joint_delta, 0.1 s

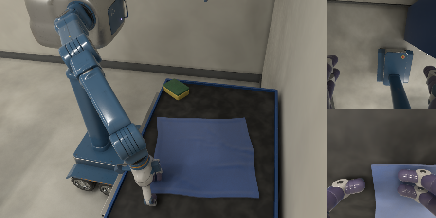R joints 114 53 37 -8 -65 -149, 541 -677 6, 17 9 -98, -20 98 6, 44, tips 0 -31 129, 12 30 131, -12 30 131. L joints 159 0 90 0 -69 90, 547 225 246, 0 0 -100, 0 -100 0, 126, tips 0 75 145, 12 -74 147, -12 -74 147. Torso joints 779. Camera 756 -1120 766, -25 70 -67, 96 27 -8

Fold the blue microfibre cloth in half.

R490498493509499496501t500499500i500501500m500501500 L500500500500500500500
